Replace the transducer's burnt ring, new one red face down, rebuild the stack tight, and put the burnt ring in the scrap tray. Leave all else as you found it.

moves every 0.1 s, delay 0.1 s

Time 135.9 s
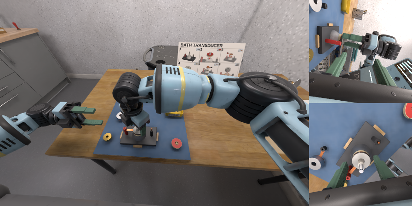C546 R477596307500600500572500431062e554539294 L442578309600500494500400500066e356565243

R501503500500500500496
R501505500
R501505500
R501504500
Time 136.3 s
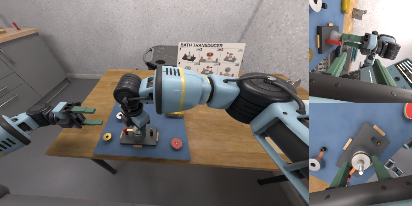C546 R478598307500600500572500431054e554539294 L442578309600500494500400500066e356565243

hold
R500501500
R500501500500500500497
hold
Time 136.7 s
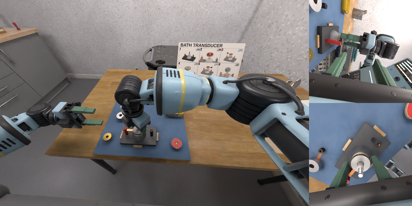C546 R478599307500600500572500431054e554540294 L442578309600500494500400500066e356565243

hold
hold
hold
R500499500500500500494
hold
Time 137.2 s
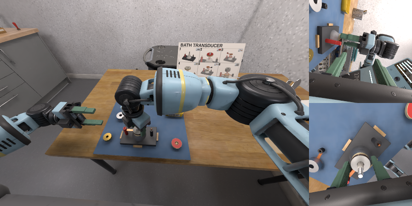C546 R478599307500600500572500431051e554540294 L442578309600500494500400500066e356565243

R500500500500500500494
hold
R500500500500500500494
hold
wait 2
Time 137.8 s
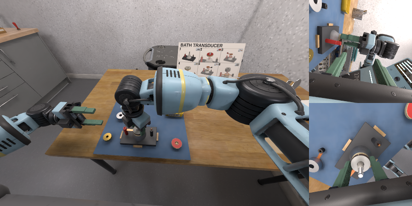C546 R478599307500600500572500431044e554540294 L442578309600500494500400500066e356565243

hold
R500498499
R500497499
R500496500
R500496500
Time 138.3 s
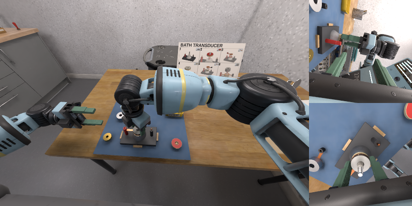C546 R478598306500600500572500431044e554540294 L442578309600500494500400500066e356565243

R500496500
R500497500
hold
hold
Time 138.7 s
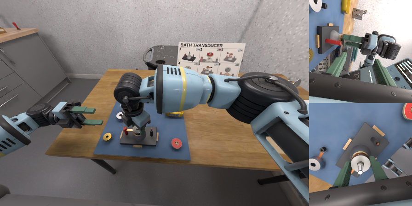C546 R478597306500600500572500431044e554539294 L442578309600500494500400500066e356565243

hold
R500499500
R500498500
R500496500
R500495500
R500494500
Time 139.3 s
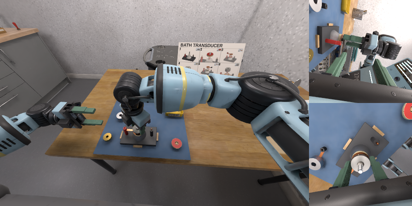C546 R478596306500600500572500431044e554539294 L442578309600500494500400500066e356565243

R500493500
R500493500
R500494500
R500494500
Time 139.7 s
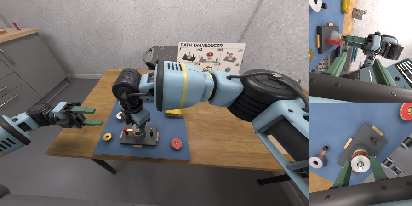C546 R478593306500600500572500431044e554537294 L442578309600500494500400500066e356565243

R500494500
R500494500
R500494500
R500494500
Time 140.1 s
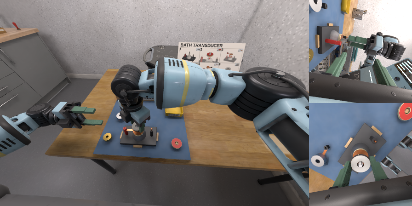C546 R478591306500600500572500431044e554536294 L442578309600500494500400500066e356565243

R500494500
R500494500
R500494500
R500495500
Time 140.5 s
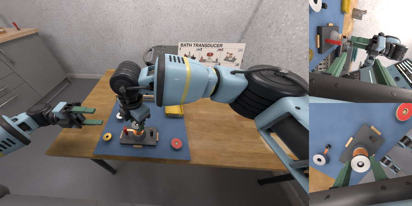C546 R478588306500600500572500431044e554535294 L442578309600500494500400500066e356565243

R500496500
R500497500
R500498500
R500499500
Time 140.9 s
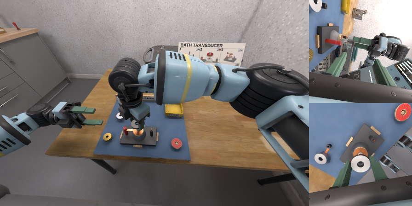C546 R478586307500600500572500431044e554534294 L442578309600500494500400500066e356565243

hold
hold
R500491500
R502484502
R511485510
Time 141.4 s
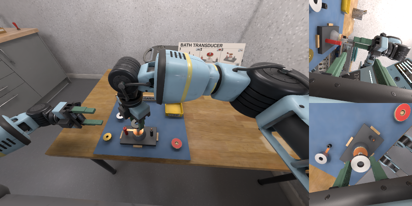C546 R478585307500600500572500431044e554533294 L442578309600500494500400500066e356565243

R522491519500501500500
R529498526500502500500
R531503529500502500500
R532505529500502500500
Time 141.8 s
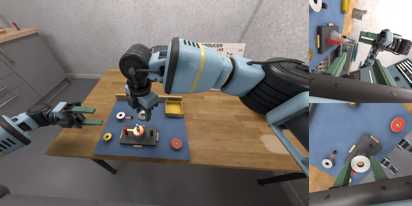C546 R486581314499600500571501430044e561531293 L442578309600500494500400500066e356565243

R532505529500502499500
R532505529500502499500
R532505529501502500500
R532505529501502500500
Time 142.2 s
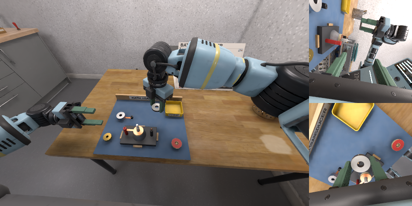C546 R500583326500600500569500428044e569533293 L442578309600500494500400500066e356565243

R532505529500502500500
R531507528500502500500
R530511527500502500500
R523521522
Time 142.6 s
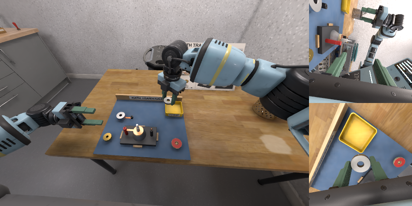C546 R516586340500600500567500426044e576536292 L442578309600500494500400500066e356565243

R516531517
R510534510
R506530506
R503524502
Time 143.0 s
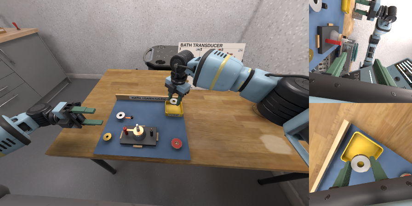C546 R522597346500600500566500425044e576541291 L442578309600500494500400500066e356565243

R501517500
R499508500
hold
hold
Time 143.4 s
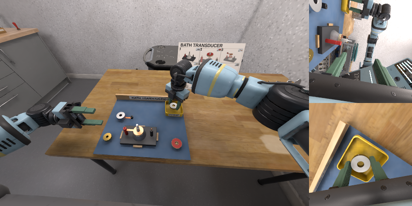C546 R523605347500600500566500425044e576545291 L442578309600500494500400500066e356565243

hold
R500501500
R500503500
R501504500
R501504500
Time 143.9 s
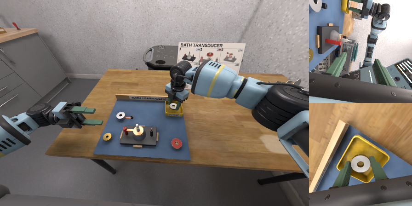C546 R523606347500600500566500425044e576545291 L442578309600500494500400500066e356565243

R500504500
R500505500
R500505500
R500505500
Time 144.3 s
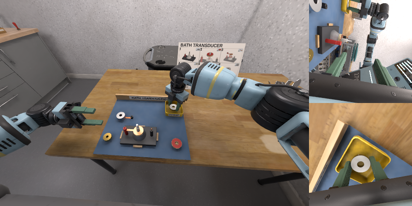C546 R523608347500600500566500425044e576546291 L442578309600500494500400500066e356565243

R500504500e499498500
R500504500
R500504500
R499506499
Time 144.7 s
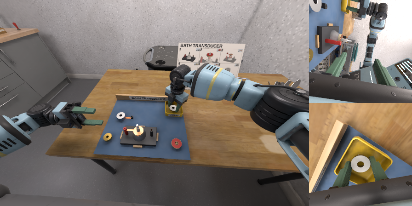C546 R528613348500600500567500426044e582549293 L447581309600500495500400499066e362567243

R499504500
R500504500
R500504500
R500500500
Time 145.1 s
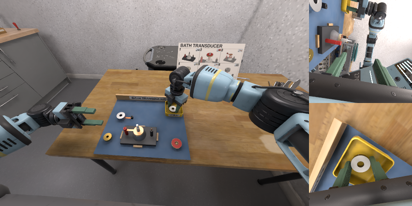C546 R528614348500600500567500426044e581550293 L448581309600500495500400499066e362568243

hold
hold
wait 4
R500501500500500500514
R500501500500500500511
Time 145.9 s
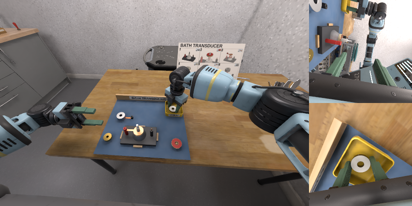C546 R528614348500600500567500426044e582550293 L448581309600500495500400500066e362568243

R501501500
hold
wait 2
R501493500
R501483500500500500503
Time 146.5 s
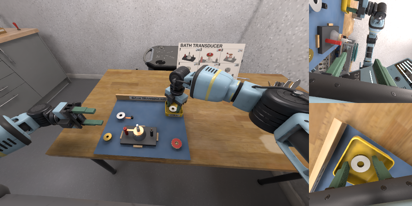C546 R528614348500600500567500426055e582550293 L448581309600500495500400500066e362568243

R499472498501501500500
R499469494501502500500
R499477484500507500500
R499490473499513500500
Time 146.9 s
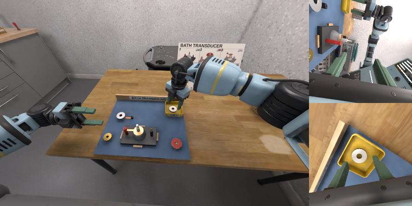C546 R528603346500600501565501424058e584545293 L447581309600500495500400500066e362568243

R499496466500516500500
R498498464500517500503
R498499463499517500500
R498500463499517500500
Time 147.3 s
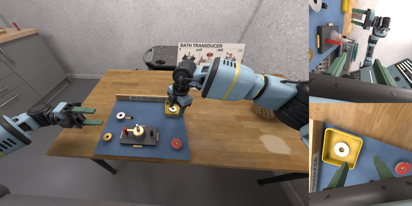C546 R528601331500600501545501411061e592543290 L447581309600500495500400500066e362568243

R498500462499517500500
R498500462499516500500
R497500462500516500500e511497495
R498500463500517500503
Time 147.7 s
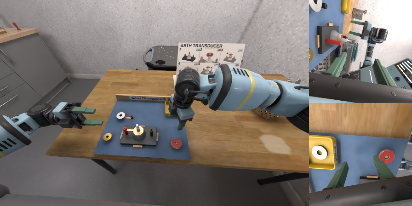C546 R527601315500600501522501402061e598544288 L447581309600500495500400500066e362568243

R498501464499517500500
R499503466499516500500
R499511475499511500500
R499519485500506500500
